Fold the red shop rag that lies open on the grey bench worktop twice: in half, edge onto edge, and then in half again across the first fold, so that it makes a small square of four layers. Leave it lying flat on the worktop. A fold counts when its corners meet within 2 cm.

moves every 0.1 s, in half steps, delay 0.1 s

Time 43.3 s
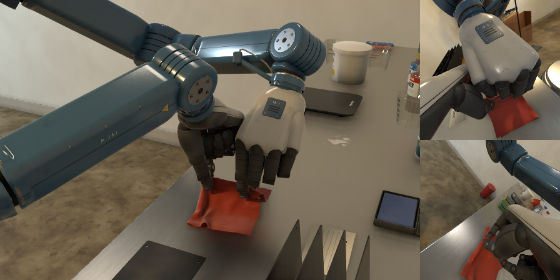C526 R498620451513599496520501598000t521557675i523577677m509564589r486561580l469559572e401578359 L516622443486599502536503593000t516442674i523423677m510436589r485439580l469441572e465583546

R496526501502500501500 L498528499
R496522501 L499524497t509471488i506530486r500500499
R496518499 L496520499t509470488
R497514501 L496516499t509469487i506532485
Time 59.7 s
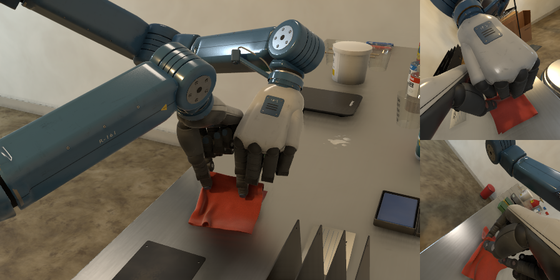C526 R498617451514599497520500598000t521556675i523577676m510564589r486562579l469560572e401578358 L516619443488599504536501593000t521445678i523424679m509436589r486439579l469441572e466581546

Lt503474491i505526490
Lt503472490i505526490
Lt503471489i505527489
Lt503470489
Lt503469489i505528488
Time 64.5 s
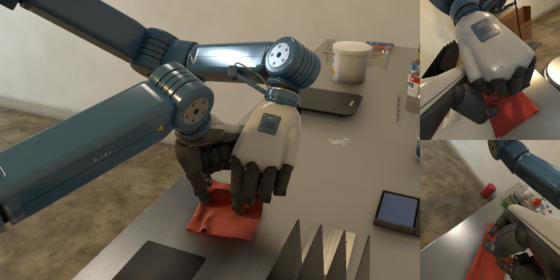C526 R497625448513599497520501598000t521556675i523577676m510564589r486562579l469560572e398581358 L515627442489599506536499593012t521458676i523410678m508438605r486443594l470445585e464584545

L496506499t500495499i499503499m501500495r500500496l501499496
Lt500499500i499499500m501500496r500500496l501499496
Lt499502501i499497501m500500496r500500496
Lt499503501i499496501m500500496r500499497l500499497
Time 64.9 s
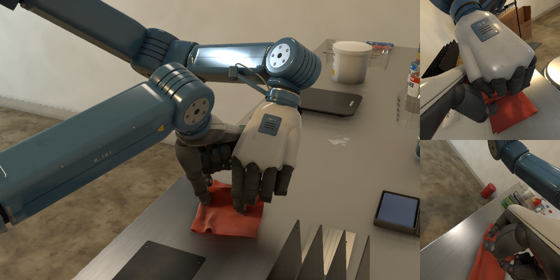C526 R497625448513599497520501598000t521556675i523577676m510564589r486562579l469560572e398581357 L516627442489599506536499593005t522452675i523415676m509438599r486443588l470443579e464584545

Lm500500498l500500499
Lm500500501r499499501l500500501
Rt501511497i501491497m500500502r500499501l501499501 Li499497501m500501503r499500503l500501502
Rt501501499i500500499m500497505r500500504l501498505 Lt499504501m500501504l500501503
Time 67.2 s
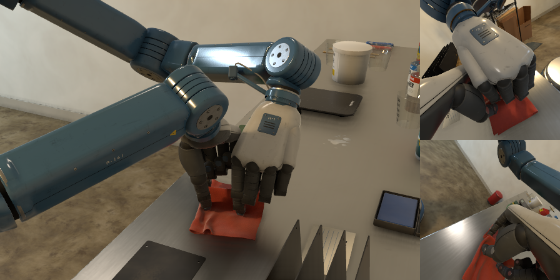C526 R497626448513599499504500600010t521544676i522588677m508562606r486557594l470556585e401580360 L515627442489599506536499593007t522454676i522412677m509439604r486442591l469444583e464584545

Lm500500501
hold
Ri500501500
Rt500504499i500497499m501499498r500500498l500500499
Rt501508498i501493498m501499495r500500496l500500496
R499504497500506500500t501514496i502487496r500500496l501500496 L496506501500506500500t500499500i500502500m500500499r500500499l501500499
R499504497500512500500t502516495i503484495m500500495r500500496l501501496 L496506501502518501500t500497499i500503499m500500496r500500496l501499496
R497502497500516500500t502519494i503483494m500500495r500500496l501501496 L496508499502526501500t500492498i501509498m500500495
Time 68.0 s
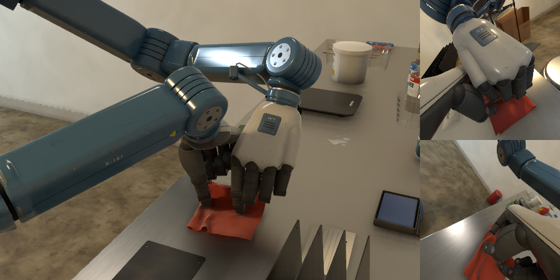C526 R498627448513599498509501600000t522555673i524577674m509562600r486557589l470556580e400581360 L515627443489599506541499591005t522453675i522413677m509439602r486442590l470444581e465584543

R496502499501516498500r500501496 L494506498500526500500t501485496i502514496m500500495r500500496l501499497
R496504499499514497500t503521492i503482492m500500496r500501496l500501497 L496506501500522500500t502477492i504521492m500500496r500499496l500499497
R497504501498512499500t503520493i503482493m500500496r500501496l500501497 L496504501502518501500t502478491i504521491m500500496r500499496l500499497
R497504501500508500500t503526489i504476489m500500496r500501496l500501497 L496504499502512501500t502475490i504524489m500500496r500499496l500499497
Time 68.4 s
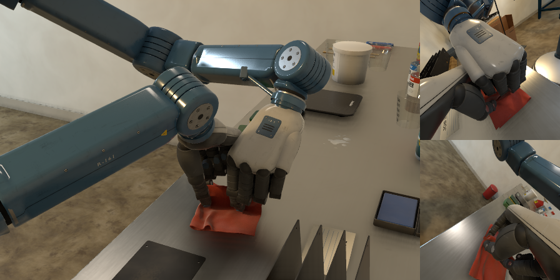C526 R498626448513599496519501598000t521556674i524577674m509562595r486558584l470558576e399582358 L515628443490599508555499583000t523443673i524422675m509438596r486442585l469442577e467582538

Rt504528489i505474489m500500496r500501496l500501497 L496506499i504525489m500500496r500499496l500499497
Rt503529488i502473488m500501496 Lt503474489i505526488m500500496l500499497
R494506498r499502498l500501498 Lt503473489i505527488m500499497r499499497
Rt507530487i504473487m500502498 L497508501i505528487m500499497r499498498
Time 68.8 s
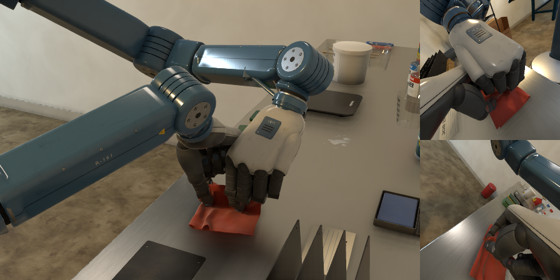C526 R497626448513599497520501598000t517556674i524575675m509563590r486559581l469559573e399582358 L515628442491599508557499582000t523442673i524421675m509438592r486441581l469441573e467581538

Rt508531487r499502499 Lm500498498l500500499
Ri505472487 Li505529487
Rr500501499 Lt503473488
Lt503472488
Rt507532487i504471486
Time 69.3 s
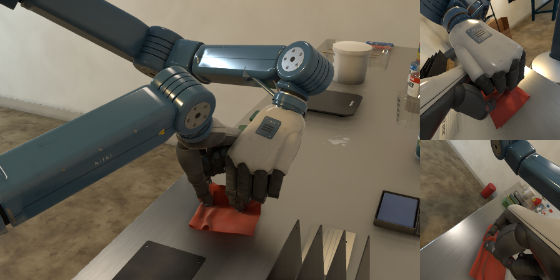C526 R498626448513599497520500598000t518556674i525575676m509564589r486561580l469559572e398582358 L515628442490599508557499582000t523442673i523422676m510436589r485439579l468441572e467581537

hold
Li506529487
R499504497t508533486 L498506499
R496494499 L498494499499498502500
R494480498498500499500 L500480500499494504500t503471487i506530486
R494470498i505470485 L500472500499488504500t503470487
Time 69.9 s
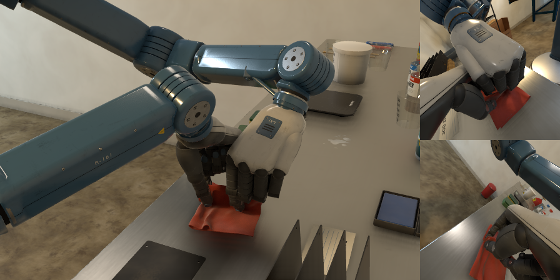C526 R497626448513599497520501598000t518556675i525575676m509564589r486561579l469559572e398582358 L515627442489599508557500582000t523443674i523422676m510436589r485439579l468441572e467581537

R496466501t507530488i504473487 L497468501499484502500
R496468501t506523492i503480492m500500498r500501498l500501499 L496470501499480502500
R496472501t506516495i502486495m500501498 L496474501500478500500i506531486
R496482499t505514496i501488496 L496484499500486500500
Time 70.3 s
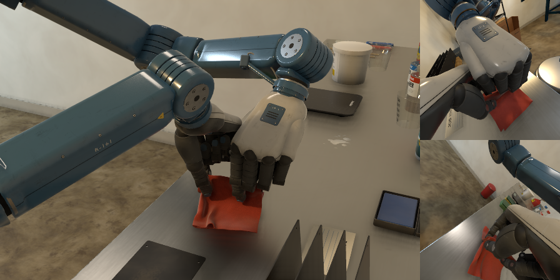C526 R497619448513599496520501598000t518556675i525576676m509564588r486561579l468560571e400580357 L515621442486599506546501589000t522442674i523421676m510436589r485439579l468441572e467581540

Rm500500501r499500500 L498494499t503470487
Rl501499501 Lt503469486i506531485
Rt505515495i502487495
Rr500500501
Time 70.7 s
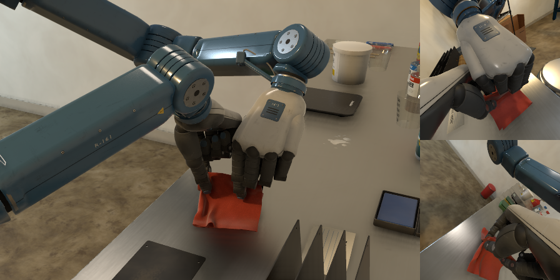C526 R497618448513599496520501598000t518555676i524576677m510564588r485561578l468560571e400579357 L515620442486599505542501591000t522443674i523422676m510436589r485439579l468441572e467581542

hold
hold
hold
hold
hold
L496498499
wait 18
R499466502503500497500 L497462497504498499500
R502434507506500494500 L497428497508498500500
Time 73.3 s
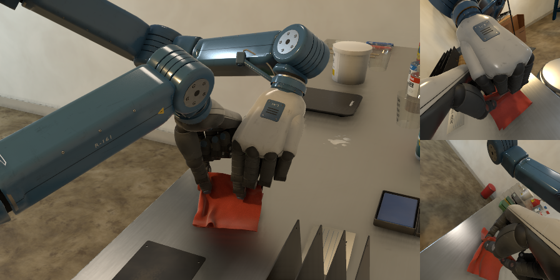C526 R497618448513599496520501598000t518555676i524576677m510564588r486561579l469559572e400578357 L515620442486599506542501591000t522443674i523422676m510436589r485439579l468441572e467581542

R504418514511500491500t505517494i502485494 L500414506513498498500
R504430522517500493500 L502428520518498495500
R507446532521500494500t505521492i502482492 L507446532519500493500
R509462538521500494500t506525491i503478491 L509462538519500493500
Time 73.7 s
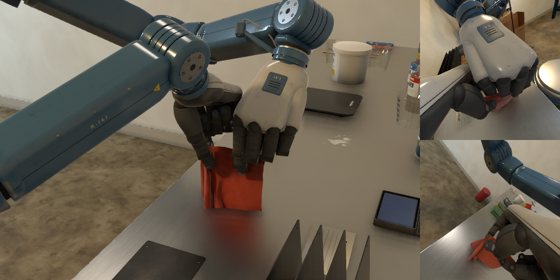C526 R499603452519598506520490597000t518555676i524575677m510564588r486561579l469559572e401577357 L516604446488598516540490591000t522443674i523422676m510436589r485439579l468441572e472572541

R509484538521500494500t506528489i504475489 L509482537521500494500
R507502532519500493500t508532487i506471487 L507498530521500494500
R502520513519500493500t508536484i506468483 L501518511521500494500e514474490
R495530494521500492500 L495530494521500494500e516470484
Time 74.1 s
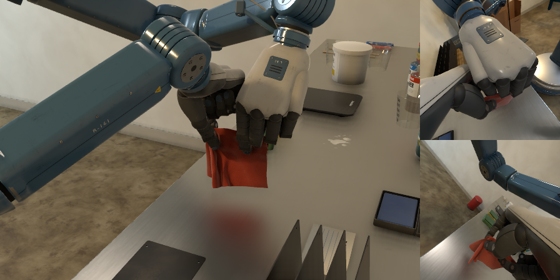C526 R501600460522596518519478596000t518556676i525575677m510564588r486561579l469559572e400581360 L519601453492596527540478589000t522443674i523422676m510436589r485439579l468441572e474569542

R487538475521500492500 L489534476521502494500e513480464
R483538459519500493500i506468484 L483532459516500495500e510496449
R480538450514500496500 L481534448512500495500
R479536445509500497500 L480534443508500496500
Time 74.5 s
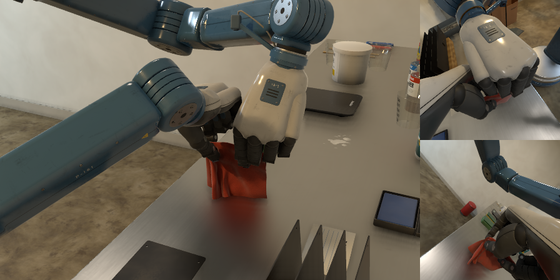C526 R500607456526591531518464592000t517556676i524575677m510564588r486561579l469559572e390591358 L518608450496591541539464585000t522443674i523422676m510436589r485439579l468441572e476565537

R480538443504500499500t507533486i505470485 L478534443
R480538443t507534485 L478536443
R479534445499500502500t508536484i506468483 L478532445
R481528446495500503500t507530488i504473488r500501499 L481526448494500498500
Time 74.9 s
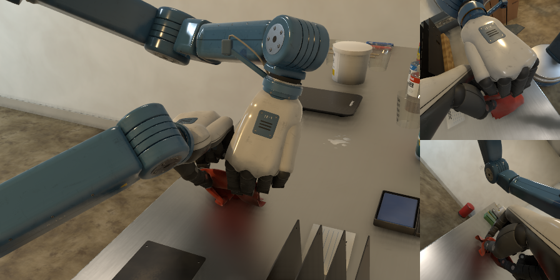C526 R496616443528590535517460590000t518556676i524575677m510565588r486561579l469559572e379598351 L513617437496589545538460583000t522443674i523422676m510436589r485439579l468441572e475569524

R483524455492500504500t506523492i503480492m500500498r500501498l500501499 L483524455492500500500
R486522464491500503500t505518494i502485494e496486480 L484524464489500503500
R491518476491500503500t505517495i501486495m499500500 L488518477489500503500
R495510484489500503500i502486495m500500501r499500500l500499501 L493510487489500503500t503469487
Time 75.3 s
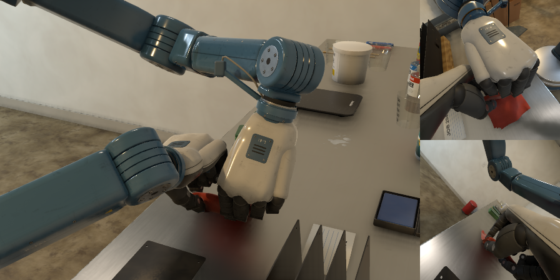C526 R493622434526592530518464592000t517555676i523575677m510565587r486562578l468560571e376596346 L510623427495591540539465585000t522443674i523422676m510436589r485439579l468441572e474572520

R495500494488500505500t505509497i501494497m500498504r500499502l501499502 L498500499489500503500t502480492i504520491m500500503r500501502l501501502
R496488499488500505500t504495500i499508500m500499506r500495506l501498505 L500494508489500503500t500501499i500500498m499501506r500501506l501502505
R496488499486500504500t504485500i498518500m500498509r501496512l502497507 L500494506486500504500t499517502i498486501m499504511r501505510l502504508
R495496496484500503500t503483501i498519501m499499514r500498508l502497511 L496498499484500505500t498520503i496484502m499502512r500503511l501503509
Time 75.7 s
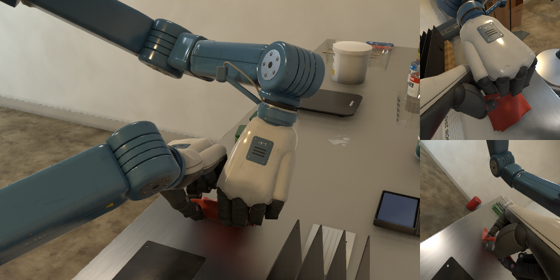C526 R493622432524595523519473594000t520553676i523578677m509563592r486558582l468558574e379593345 L510624427493594533540472588000t523444674i524421676m509437594r486441584l469442576e473574524

R495500494484500505500r500500505 L495500494482500505500t498518503i497484503r500501507l501501506
R496500492481500507500t500496500i499504500r500500503 L494502492482500505500t500506501i499494501m500498505r500500503l500499504
R495502490479500506500m500500502r500500503l500500502 L494502492479500506500i500499500m500499502r500500502l500500502
R493500487479500506500i500499500r500500503 L495504490479500506500i500501500
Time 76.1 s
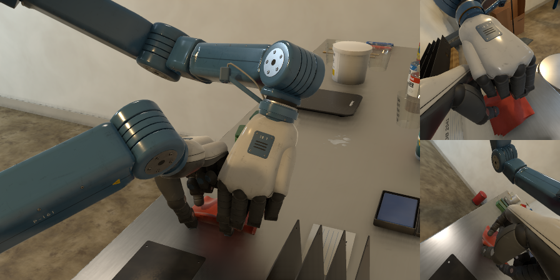C526 R492623431520597512520484597019t521539677i522595678m509562605r486557590l470556584e382589344 L510624425490597522541484590020t521463677i521404678m509438604r486443592l470444584e471577527

R492502487481500507500r500500503 L493504487481500507500m500500501
R492500485484500505500t500501500i500501500 L493502483484500505500t500499500l501500500
R491500481488500505500t500506499i500496499m500500499r500500499l501500498 L491502481489500503500
R492498479493500502500t501510498i501491498m500500495r500500496l501500496 L490498478493500502500
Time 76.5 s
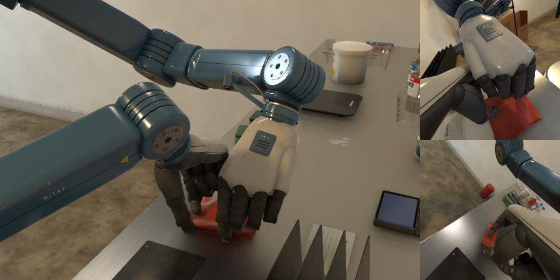C526 R491624427516599498521498598018t521539676i522595678m509562605r486557594l470556585e386584344 L509625422486599508541499591019t522462677i522405679m509438605r486443594l469445585e468581528

R490498478t500499500i500502500m500500501r499500500l501500500 L490496480
R491496482t500497501i500502501m500500502r500500502l500500502 L493492483t500501500
R491482489t499492501i499507501 L503468499t500504500i500497500
R490468497t500489501i499509501 L515442517t500508500i500493500
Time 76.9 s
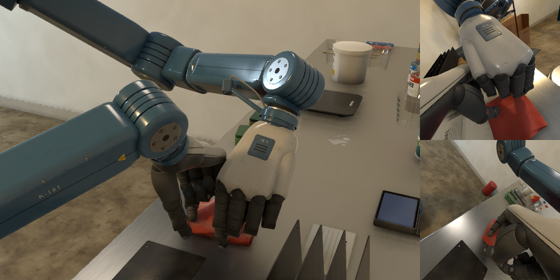C526 R490624423515599495521502598015t522542676i522594677m509561605r486557593l470556584e385583342 L508625417485599505541502591019t522461677i522405679m509438605r486443594l470445585e468582526

R490454499t500486500i499512500 L528430544t500510500i500490500
R485450500t500488500 L534434565t500509500i500491500e520464531
R483448495 L541444582e517464541
R478448491 L549452591
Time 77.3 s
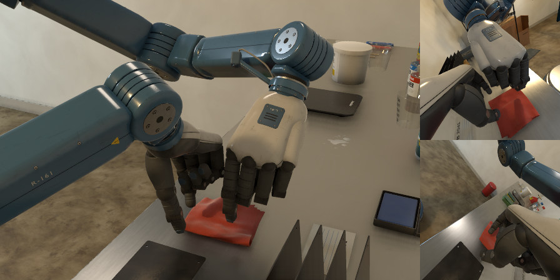C526 R488616422515599495521501598034t521528676i521606678m509561605r486557594l470556585e385580339 L513613425485599505541502591034t521471677i522395679m509438606r486443594l470445585e471576531

R473450485 L549462597
R470454482 L547468599
R469458478 L545472596
R467462477 L543476591
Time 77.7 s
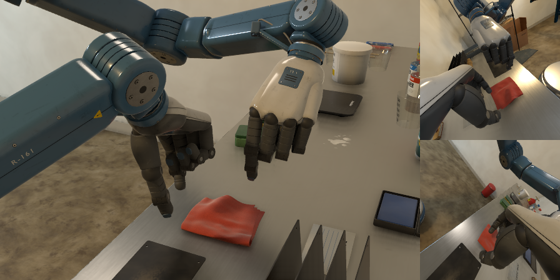C526 R482605419516599495521502598038t521525676i521607678m509561605r486557594l470556585e383576334 L525604448485599504541502591037t521474677i522393679m509438606r486443594l470445585e473570545

R469470478 L539482583
R473476479 L532486571
R483486488 L518492543
R491494495
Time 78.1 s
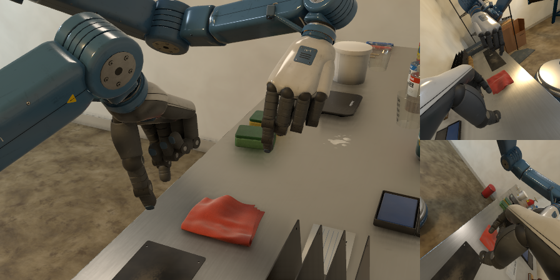C526 R477599415516599495521501598038t521525676i521607678m509561605r486557594l470556585e380575330 L532601463485599504541503591037t521474677i522393679m509438606r486443594l470445585e473567550

hold
L497498497
R500498500500502500500t500502500i500499500 L497498501t500498500i499502500
R508498507500516500500t500506500i500495500 L501502511
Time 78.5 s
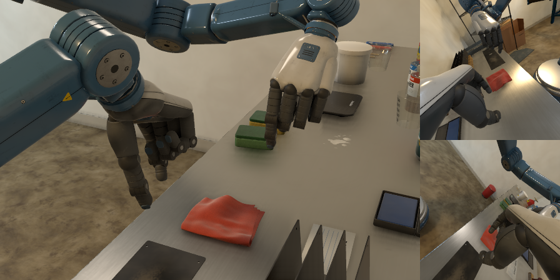C526 R476599414515599495521502598038t521525676i521607678m509561605r486557594l470556585e380575330 L533601465485599505541502591037t521474677i522393679m509438606r486443594l470445585e473566551

R517498514502530501500t500509500i500492500 L504508522
R524498518504538501500t500511500i500490500 L505512531
R528498519504540499500t500511500i500489500 L506514533
R529500520503540499500t500502500i500496500 L508512534e501492509
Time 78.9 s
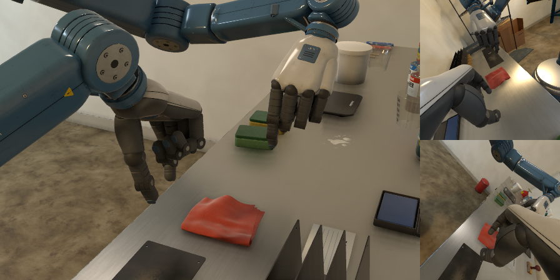C526 R481599417512599494542500591023t521536676i521598678m509561605r486557594l470556585e381576332 L534603470485599505541502591034t521472677i521395679m509438606r486443594l470445585e472566554

R531500520503538499500t501514497i502485497m500500497r500501497l500500497 L508512534
R533498521503538499500t500499500i500498500m500500501r499500500l500499500 L507510532
R535498523503540497500t500501501i500499501r500500501l500500501 L505510525
R535500523503540497500t500505499i500495499m500501500r499500500l501500500 L502504515
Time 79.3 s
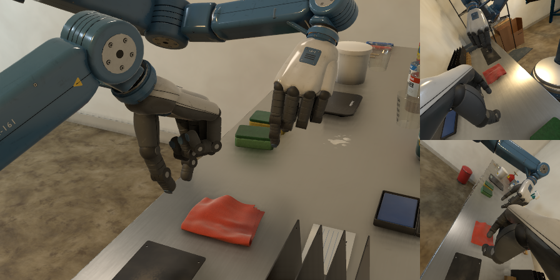C526 R488599422509599493565499576010t522543675i522589677m509561604r486557593l469555584e385578338 L537606477485599505541502591034t521472677i521395679m509438606r486443594l470445585e471566557

R536502524503540499500t500498500i499501500m500501500r500500501l501500500
R536504524503540499500t500499500i499502500
R538504527503538499500r500500501
R538506527503538497500t500499501
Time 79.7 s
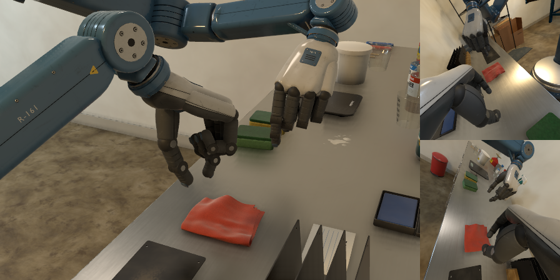C526 R496601427506600493585498553013t521542676i522590678m509562605r486557594l470555584e391580346 L537607478485599505541502591034t521472677i521395679m509438606r486443594l470445585e471566558

R538506525503540499500
R538508525503540499500
R538510527501540498500e533502554
R536514526501538498500
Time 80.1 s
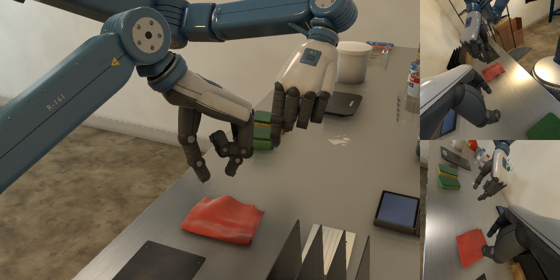C526 R505602432504600495596498527014t521542677i522591678m509562605r486557594l470555584e398582357 L537607478485599505541502591034t521472677i521395679m509438606r486443594l470445585e471566558

R536514524501538498500
R535518522503540499500
R531518520503540499500
R528522519501540498500
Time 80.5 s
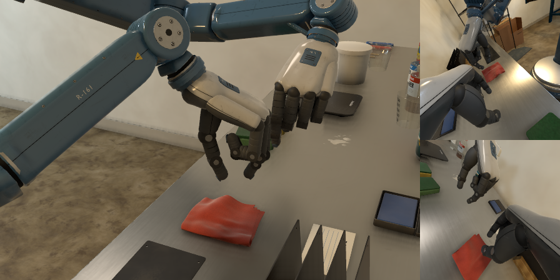C526 R513606437501600497600499499014t521542677i522591678m509562605r486557594l470555584e403583369 L537607478485599505541502591034t521472677i521395679m509438606r486443594l470445585e471566557

R526524519501540498500e529488549
R522528515501540498500e535466530
R520528510501540498500e536454520
R513530506503538499500e533458521
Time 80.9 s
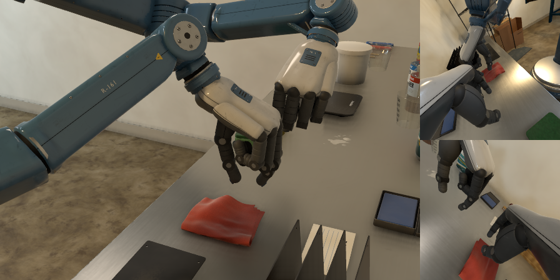C526 R518612441500600498596499473014t521542677i522591678m509562605r486557594l470555584e407580375 L537607478485599505541502591034t521472677i521395679m509438606r486443594l470445585e471566557

R508528507502536501500e531458522
R503528503502524501500e524462510
R502522501e515470498
R499514497e507484498
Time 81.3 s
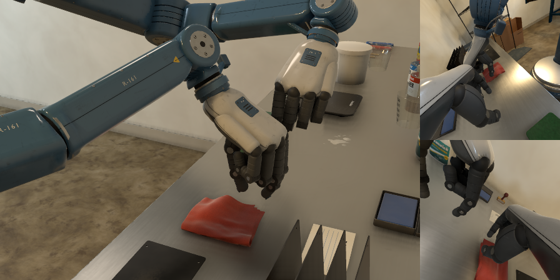C526 R521620443500600500587500450014t521542677i522591678m509562605r486557594l470555584e414571377 L537607478485599505541502591034t521472677i521395679m509438606r486443594l470445585e471566557

Re505492504
hold
hold
R496502501502502501500
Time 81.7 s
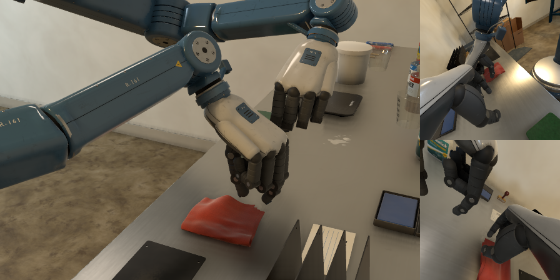C526 R521621442500600500587500450014t521542677i522591678m509562605r486557594l470555584e414570376 L537607478485599505541502591034t521472677i521395679m509438606r486443594l470445585e471566558

R492512500503508503500
R492518498503510505500
R494520498
R496516499
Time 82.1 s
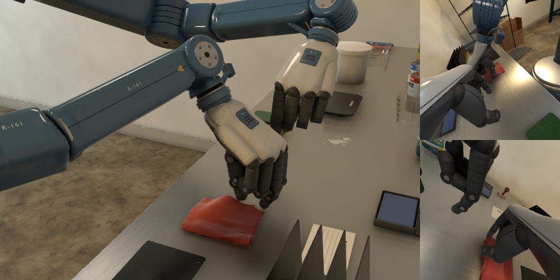C526 R520624442497600501584503446014t521542677i522591678m509562605r486557594l470555584e414571378 L537607478485599505541502591034t521472677i521395679m509438606r486443594l470445585e471566558

R496510499
R496504499
R496504499
hold
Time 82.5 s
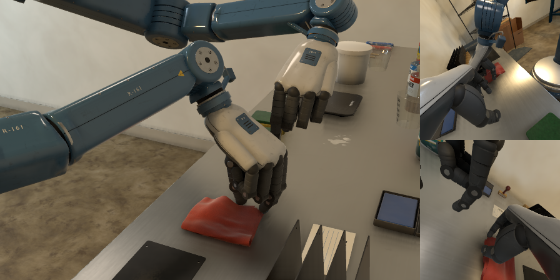C526 R520626442498600501584503446014t521542677i522590678m509562605r486557594l470555584e413573378 L537607478485599505541502591034t521472677i521395679m509438606r486443594l470445585e471566557

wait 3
Ri500502501
Ri499502501
Ri499503501
Ri499503501
hold
Rt500502500i500499500
R499504497t501507499i501494499m500500498r500500498l500501498
R499504496t501516496i502486496m500499495r500500496l500500497
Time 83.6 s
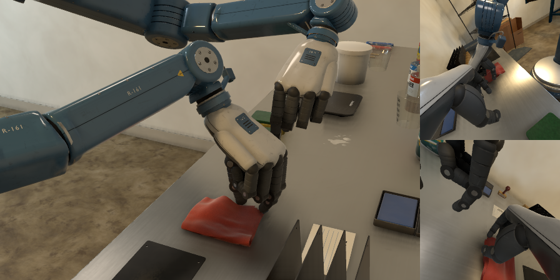C526 R520626442498600501584502446012t521543677i522590678m509562605r486557594l470555584e413573379 L537607478485599505541502591034t521472677i521395679m509438606r486443594l470445585e471566557

R499504497t502524492i504477492r500500496l501500496
R501502498t503529489i505473489m500500495r500500496l501501496
R501498498t502520492m500500495r500500496l501501496
R499500496i503482492r500501496l501501497
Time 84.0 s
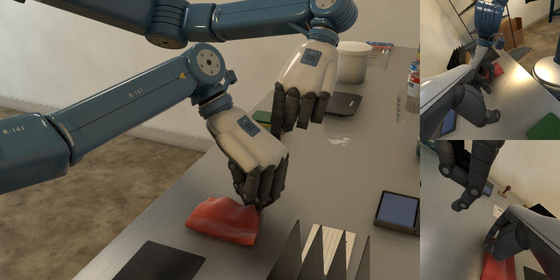C526 R521627442497600501584503446000t523557673i524576674m509562599r486557589l470556580e413573379 L537607478485599505541502591034t521472677i521395679m509438606r486443594l470445585e471566557

R499502497t501518493i502483493m500500496r500501496l500501497
Rt502515495i502486495m500500496r500501496l500501497
Rt502512497i502490497m500500496r500501496l500501497
Rt501508498i501494498m500500496r500501496l500501497
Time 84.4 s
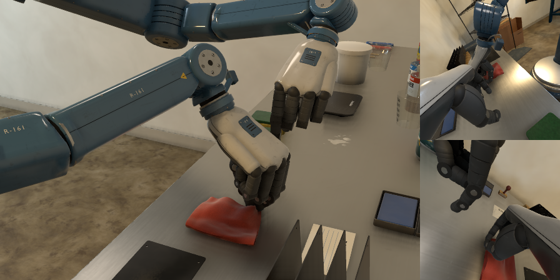C526 R521627442497600501584503446000t522557673i524574674m510562593r486558584l469558575e413573379 L537607478485599505541502591034t521472677i521395679m509438606r486443594l470445585e471566557

R496502499t501505499i500497500m500501497
Rt500502500i499500501m500501497r499502498l500501498
R496498499t500501500i499501501m500501500r499501500l500501500
R496490499t500497501i499505502m500500503r500499503l500500503e508484500
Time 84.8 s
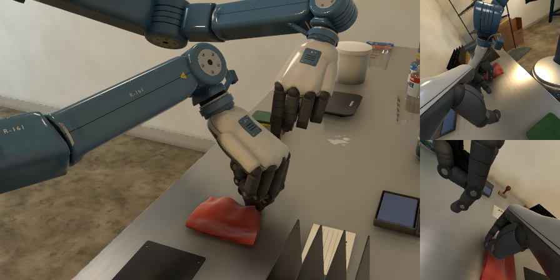C526 R521626442497600501584503446000t522557675i524574675m510563589r486559580l469559573e413573379 L537607478485599505541502591034t521472677i521395679m509438606r486443594l470445585e471566557

R496480499t500492501i499510502m499499511r500498509l502496507e514468494
R499470497t500487502i498513502m499499509r500499507l502495508e518456491
R496464499t500493501i499506501r500499504l501498508e519450491
R496460499t500494501i499505501m500500503r500500503l500500505e520444490
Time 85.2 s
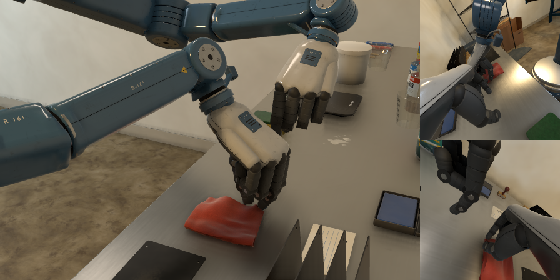C526 R521623442498600501584503446006t521547676i522586678m509562599r486557588l470555580e416565376 L537607478485599505541502591034t521472677i521395679m509438606r486443594l470445585e471566557

R496466499t500495500i499506500m500500503r500500503l500500502e516456495
Rm500500503r500500503l500500501e510478503
R498494499t500497500m500500503r500500503
Rm500500503
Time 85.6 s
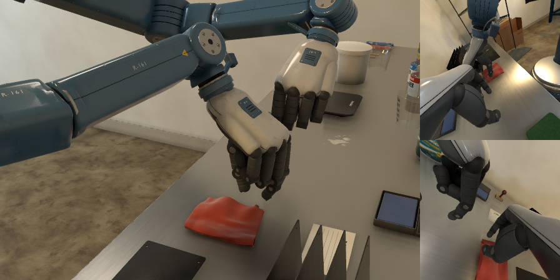C526 R521618442497600501584503446014t521542676i522591678m509562603r486557592l469555584e418559374 L537607478485599505541502591034t521472677i521395679m509438606r486443594l470445585e471566558

Rr500500502
R490484497t500497500i500503500e505484497
R483460495t500493500i500506500e512450483
R471438491t500490500i500509500m499500500e512424468
